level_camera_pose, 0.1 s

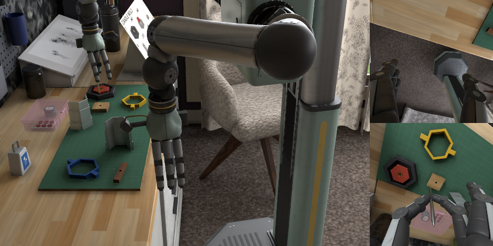R -350 687 1648, 3 100 -5, 46 -6 -89, 0, tips 0 -10 145, 23 78 145, 0 7 146, -23 78 145. L -65 626 931, 0 100 0, -17 0 99, 126, tips 0 76 145, 23 -74 147, 0 -74 147, -23 -74 147. Base. Camera 841, -2 49 87, 100 3 0
R413672662503600495546494411000t500500500i500500500m500500500r500500500 L484657483500600500483500599126t500500500i500500500m500500500r500500500 B500500500

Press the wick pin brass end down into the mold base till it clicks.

R411672669t500510496m500485492
